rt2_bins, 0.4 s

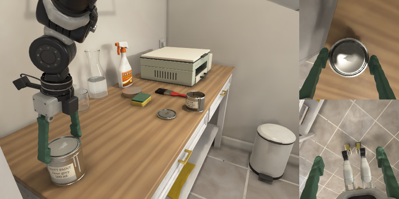R 433 6 366, 0 0 -100, 0 -100 0, 124. L 565 769 103, 12 16 -98, 81 -58 0, 98. Camera 102 639 415, 88 -22 -42, -25 -97 -3

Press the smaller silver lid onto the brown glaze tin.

0 128 128 128 128 128 128 0 128 128 128 128 128 128 19
